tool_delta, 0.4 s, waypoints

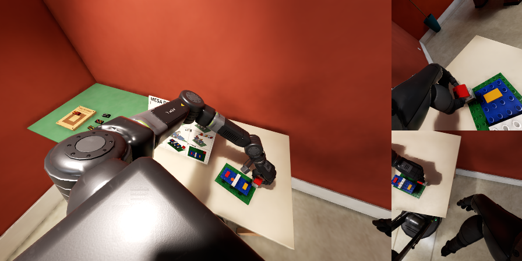R 470 400 -24, -59 77 -25, 46 58 67, 96, tips 15 -12 123, 21 106 124, 4 106 125, -13 107 122, -28 104 102. L 307 650 202, 1 100 -1, -80 1 60, 14, tips 15 -26 124, 15 -66 125, 7 -45 63, -10 -43 56, -22 -42 51. Base. Head 40 52. Camera 722, 0 79 62, 100 0 0

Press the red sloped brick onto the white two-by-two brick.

R500500500500500500500 L500499510500500500486t503468488i505530487m500501500r500500500l500500500 B500500500
